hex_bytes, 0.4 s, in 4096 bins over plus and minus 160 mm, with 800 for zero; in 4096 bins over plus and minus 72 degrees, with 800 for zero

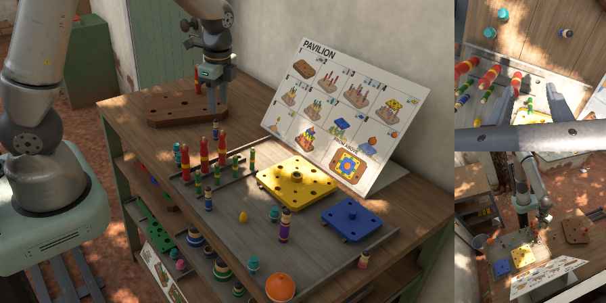R -21 491 886, 0 100 0, 51 0 86, 42. Base. Camera 1533, 0 59 81, 100 0 0

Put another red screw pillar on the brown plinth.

6B368893A8097FD6569E8800800800
